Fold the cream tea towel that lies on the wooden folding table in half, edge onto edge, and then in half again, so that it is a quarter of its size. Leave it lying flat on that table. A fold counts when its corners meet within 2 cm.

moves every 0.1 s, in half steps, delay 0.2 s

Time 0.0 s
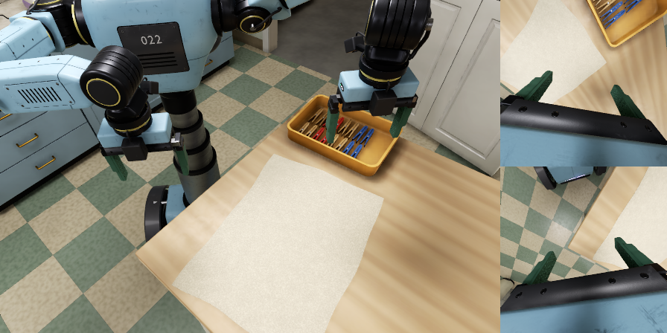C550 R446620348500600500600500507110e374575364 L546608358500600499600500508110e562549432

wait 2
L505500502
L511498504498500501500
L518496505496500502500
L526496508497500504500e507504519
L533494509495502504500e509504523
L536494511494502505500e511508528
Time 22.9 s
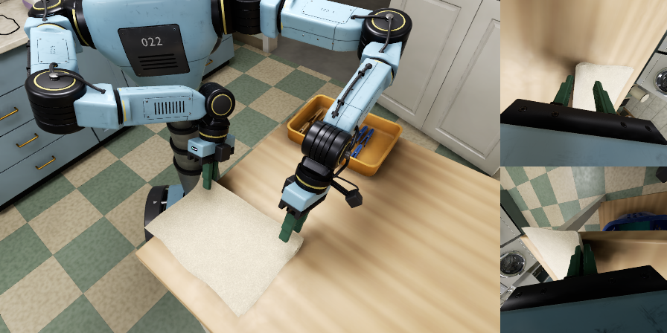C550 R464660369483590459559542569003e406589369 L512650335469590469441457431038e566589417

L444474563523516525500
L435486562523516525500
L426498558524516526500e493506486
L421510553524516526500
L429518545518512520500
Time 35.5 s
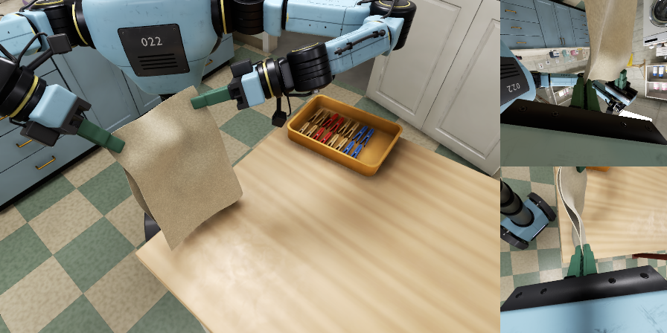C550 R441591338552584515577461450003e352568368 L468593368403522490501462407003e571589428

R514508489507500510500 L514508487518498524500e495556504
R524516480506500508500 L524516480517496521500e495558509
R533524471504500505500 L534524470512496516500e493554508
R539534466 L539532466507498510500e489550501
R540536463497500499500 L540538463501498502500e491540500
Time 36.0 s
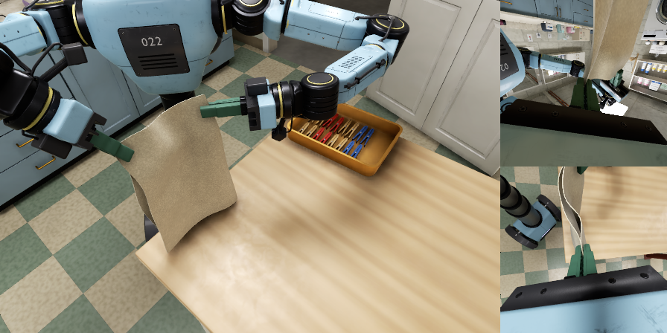C550 R446594334546586521580470448003e362567367 L472595364401502490510480403003e571600430

R541540465496500495500 L541540465496498497500e489536496
R540542468495502494500 L539542466496500495500e486540494
R537544467495502494500 L538544464495500494500e482542491
R535546467492500493500 L536546465495500494500e481542489
R535546467491500491500 L535546467495498494500e479542488
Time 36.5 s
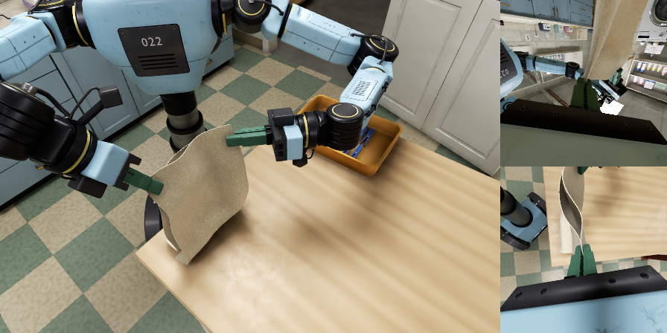C550 R458606324549585519579466448003e378573364 L485607354401502489510478403003e566614429

R536546469491500491500 L535548467494498492500e476544487
R534546470491500491500 L534548470494500492500e477534484
R531548472491502491500 L533550471494500492500
R527546474493502490500 L529546473495500494500
R525542479493500490500 L525542477495500494500
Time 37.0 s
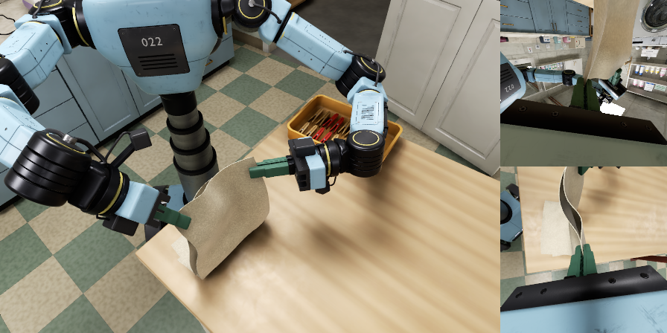C550 R467619316556582512576456451003e386581364 L494620345401508488509472404003e561624426

R522540481492500493500 L522540481495500494500
R521536483492500493500 L520538482495500494500
R514524487495500494500 L514526487496498495500
R505512493
hold
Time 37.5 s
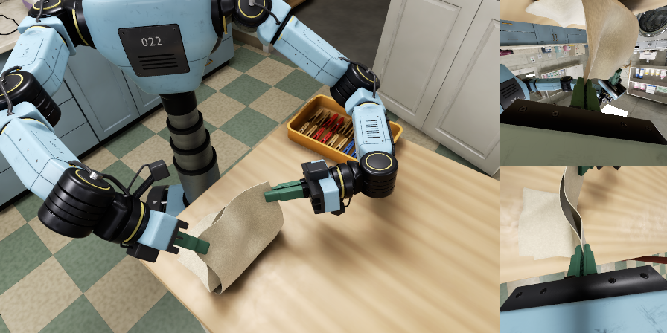C550 R472629312561579508572449454003e391587364 L500630341401512488507468406003e558626422

hold
hold
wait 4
R513490489490500489500 L511490490501500502500
R525480479483500479500 L521482483504502503500
R531476476481502478500 L523478482
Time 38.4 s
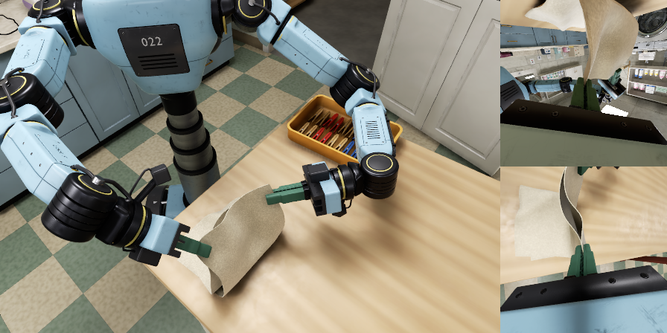C550 R473629311562578507572447455003e391589364 L500630340402513487508467406003e558626421

R533476475481502478500 L523478482504500503500
R533476475480500476500 L523478482
R532478474482500476500 L522478481504500503500
R532478474482500477500 L522478481504500503500
R529480477482502480500 L519480484502500504500
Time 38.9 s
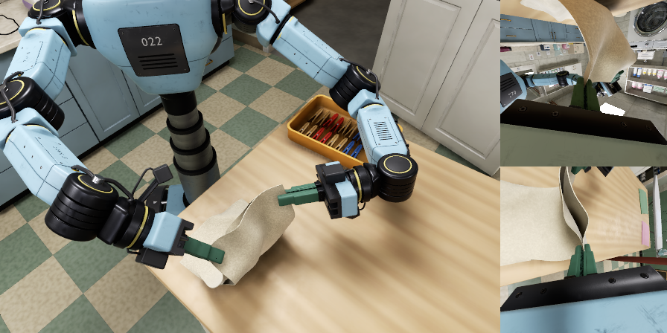C550 R481623304577563494558426466003e392592365 L507624335401511488508470405003e556623416

R517488485488502488500 L514488491
R506496495496500495500 L504496498501500502500
L500500500
hold
hold
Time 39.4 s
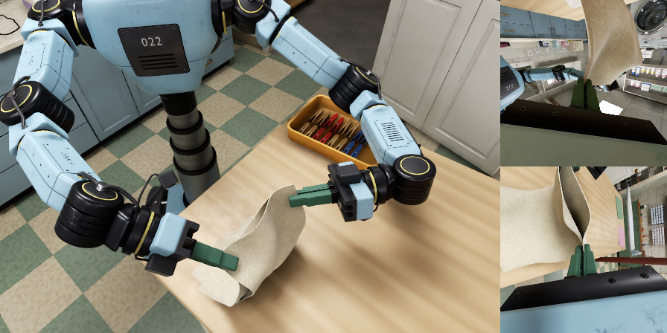C550 R486620300584553488549417473003e394594365 L510621333401509489508472404003e555622413

R488480508504500505500 L492480506e511490508
R480460518510500511500 L483460515
R471448527512500516500 L476448525
R466446532515500517500 L474446528
R460444537518498520500 L467444533
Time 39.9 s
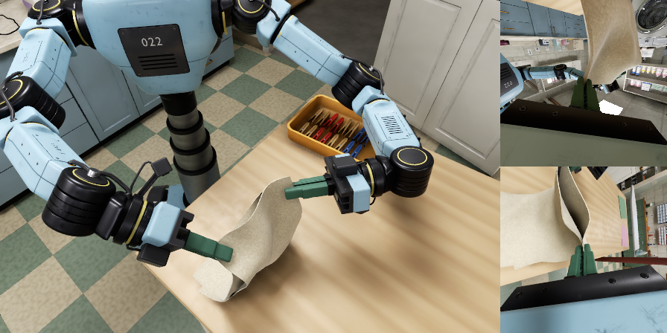C550 R484614303581558491553421470003e391590365 L508615335401509489508472404003e557620415

R454444542523498525500 L459442540501500502500
R449446547524500526500 L455446544e523482529
R448452549522500527500 L455452544503500501500
R447460547522498527500 L453458545
R446466546524498526500 L451464546501500502500
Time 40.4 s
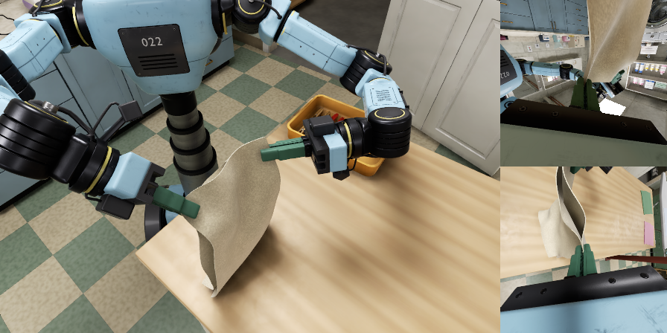C550 R472599314567574503568440457003e385576364 L497601345401508488509473404003e563617422

R446470548524500526500 L450470548
R445474551525500528500 L448476549501500502500
R443480552525498528500e491468509 L446480550
R444486549524498526500 L446482548501500502500
R446488546520500524500 L449488547
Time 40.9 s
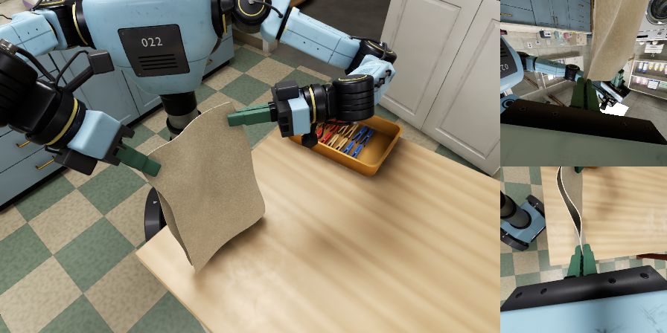C550 R455590328544587522580473447003e380564367 L481591359401508488509474404003e567613429

R451494541519500522500 L454492542501500502500e507490510
R456498539518500520500 L458496538e506490508
R461500534515498517500 L463500533e502496504
R466502530513498514500 L467502529e501496502
R472502525512500512500 L475502526
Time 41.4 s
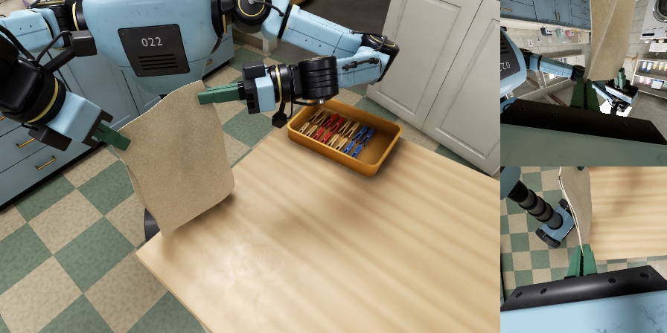C550 R442588339527589536583497444003e375561367 L469590370401507488510474404003e568611431

R485502514506500508500 L485502514
R495500504502500504500
R500500500
hold
hold
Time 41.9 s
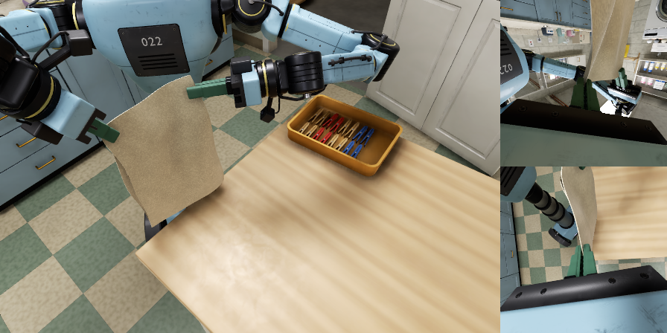C550 R438588342522588541583505444003e373561367 L465590373401507488510474404003e568611431

hold
hold
hold
hold
hold
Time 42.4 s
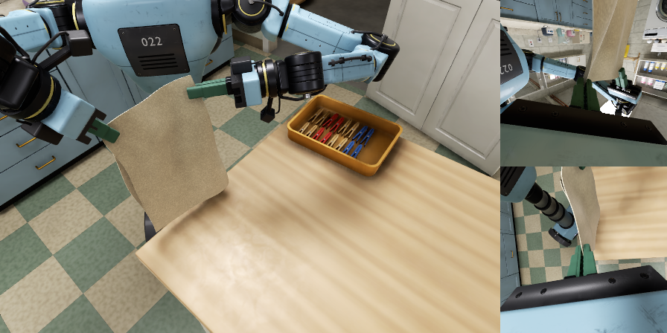C550 R438588342522588541583505444003e373561367 L465590373401507488510474404003e568611431

hold
hold
hold
hold
hold
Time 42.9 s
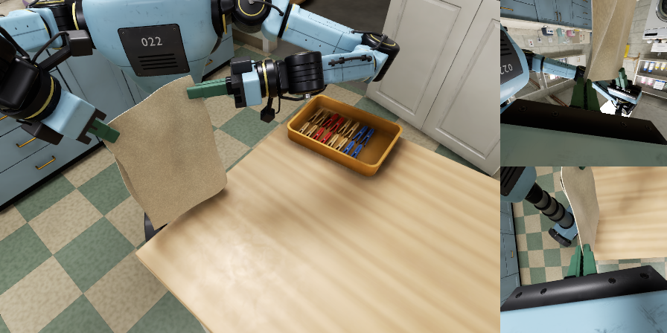C550 R438588342522588541583505444003e373561367 L465590373401507488510474404003e568611431

hold
hold
hold
hold
hold
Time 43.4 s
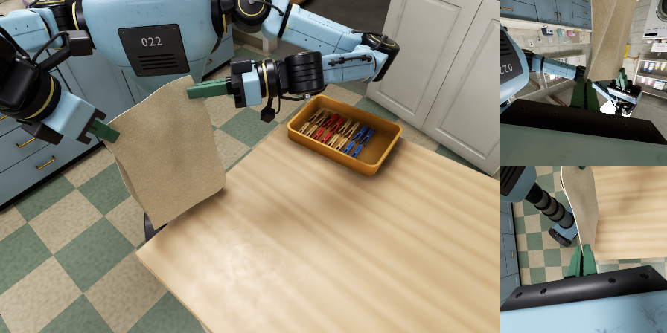C550 R438588342522588541583505444003e373561367 L465590373401507488510474404003e568611431

hold
hold
hold
R493498508504500503500 L488498512503502501500
R483498515504500505500 L475498523504502503500
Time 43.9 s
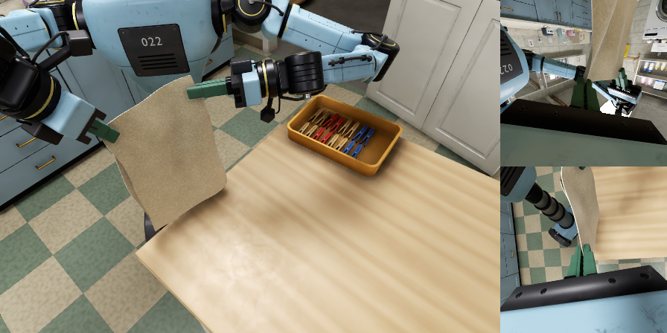C550 R438588342522588541583505444003e373561367 L465590373401507488510474404003e568611431

R478498519504500505500 L469498528504502503500
R478500519504500505500 L467500529504504503500
R478506519504498505500 L469504528504504503500
R479514517504498505500 L471512527505504502500
R485530514504500505500 L477528522
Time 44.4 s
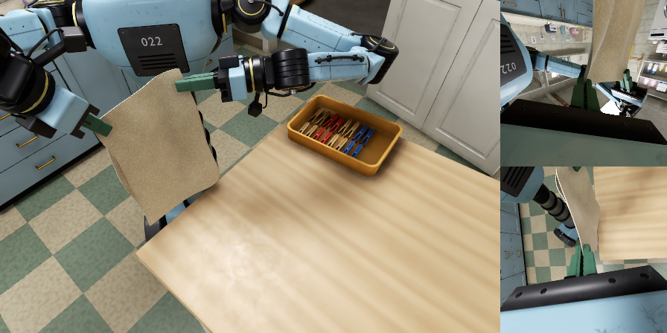C550 R434588346519588544583510445003e369561367 L458590379400505491507477403003e567612429

R491544509504500505500 L486542513503502501500
R498554501 L495552504500502500500e498522514
R503558496 L504558498e498520519
R504560494 L508560494e497522521
R505556496 L508556494e495522518
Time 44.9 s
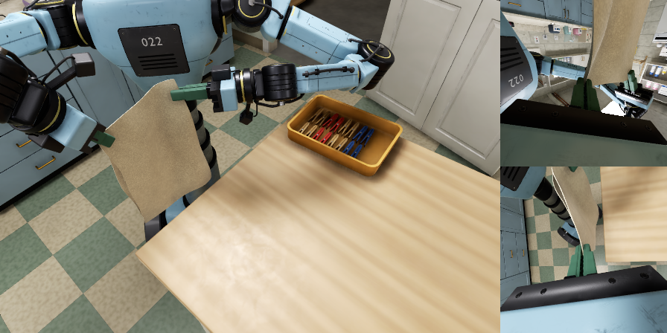C550 R431599349516587547583514446003e364566366 L454600383400504493506479402003e566616430

R503534496 L505536497
hold
R500500500 L500500500
L500500500
hold
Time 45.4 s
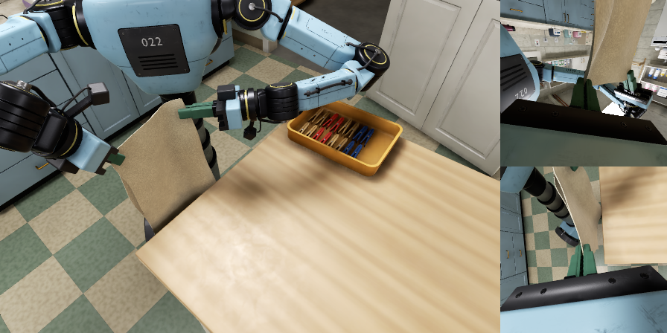C550 R432608348516587547583514446003e363572365 L455610382400504493506479402003e566620434

hold
hold
hold
hold
hold
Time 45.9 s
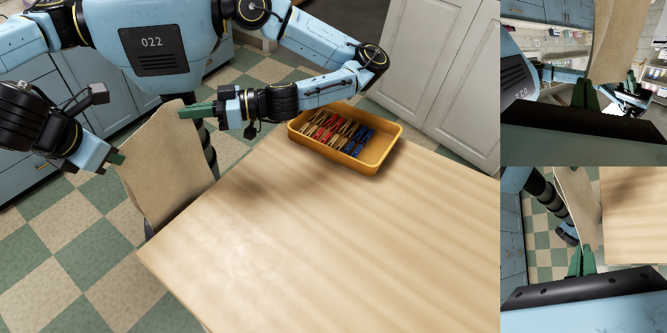C550 R432609348516587547583514446003e363572365 L455610382400505493506479402003e566620434

hold
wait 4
R511510490 L513512489496502497500
R521522479499502498500 L525522477495502494500
R531526472496502497500 L534526470495502494500
R534524470495500494500 L539524466495500494500
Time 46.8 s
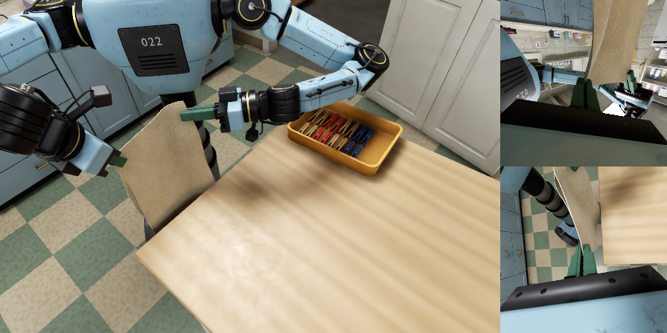C550 R433610347516587547583514446003e364572365 L457611380400506494505477403003e566620434

R537520467492500493500 L541522465495500494500
R539518466491502491500 L542518462495500494500
R541518465490502489500 L542518462495500494500
R541516465489500487500 L542516462495500494500
R541514465488500488500 L544514461495500494500
